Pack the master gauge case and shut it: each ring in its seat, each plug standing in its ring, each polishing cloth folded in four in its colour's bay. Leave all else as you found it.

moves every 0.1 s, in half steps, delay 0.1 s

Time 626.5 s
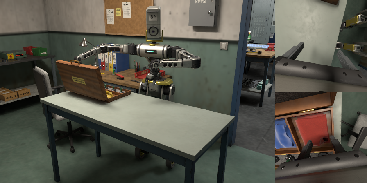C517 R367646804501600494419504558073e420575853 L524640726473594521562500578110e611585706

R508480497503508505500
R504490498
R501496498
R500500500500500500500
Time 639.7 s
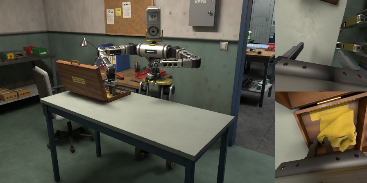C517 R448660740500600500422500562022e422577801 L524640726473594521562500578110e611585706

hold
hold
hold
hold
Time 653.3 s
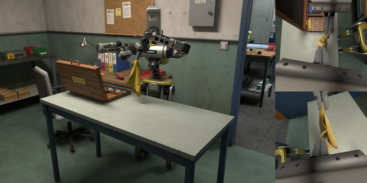C517 R494593728560565453438500422002e419571811 L503577714465589529573507567002e589556705

R515510489492500491500 L525484511497480482500
R515510489494500492500 L525488508497482485500
R511508491495500493500 L518490507498486487500
R508506494495500496500 L513492506498490490500
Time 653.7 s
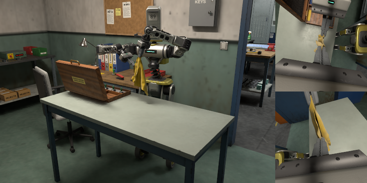C517 R497595725563559450438500422002e419574810 L508575716472593522564501577002e590551706

R504502498497500497500
hold
R500500500
hold
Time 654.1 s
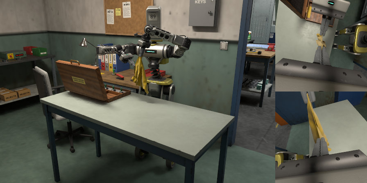C517 R498595725564557449438500422002e419575810 L508574717473594521562500578002e590550707

hold
hold
hold
hold
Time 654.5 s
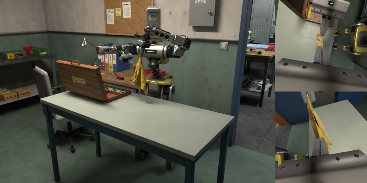C517 R498596725564557449438500422002e419575810 L508574717473594521563500578002e590550706

hold
hold
hold
hold
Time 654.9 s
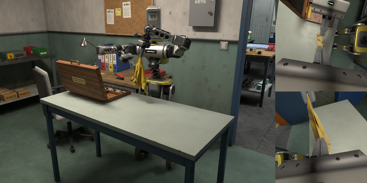C517 R498595725564557449438500422002e419575810 L508574717473594521563500578002e590550706

hold
hold
hold
hold
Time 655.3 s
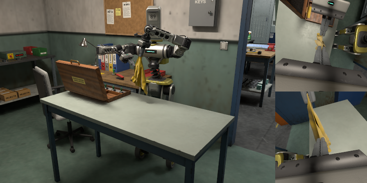C517 R498595725564557449438500422002e419575810 L508574717473594521563500578002e590550706

hold
hold
hold
hold
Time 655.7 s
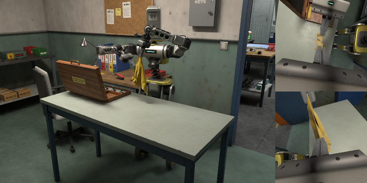C517 R498595725564557449438500422002e419575810 L508574717473594521563500578002e590550706

hold
hold
hold
hold
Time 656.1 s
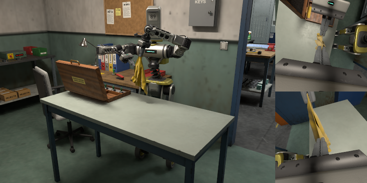C517 R498595725564557449438500422002e419575810 L508574717473594521563500578002e590550706

hold
hold
hold
hold
